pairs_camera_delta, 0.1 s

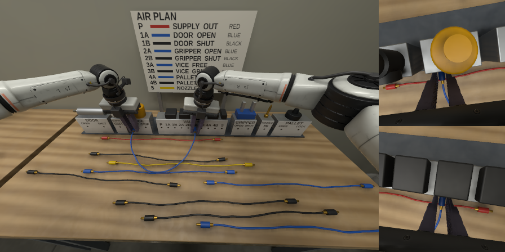R 27 18 584, -12 63 77, 99 11 6, 19. L -259 12 589, 1 64 77, 100 2 -3, 19. Base. Head 0 41. Camera 455, 0 -75 -66

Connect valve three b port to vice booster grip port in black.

R: position x=+1 y=-4 z=-3 | L: position x=+0 y=-3 z=-4 rotation rx=-0.1 ry=+0.0 rz=+0.0 | base forward=+0 left=+0 turn_left=+0.0
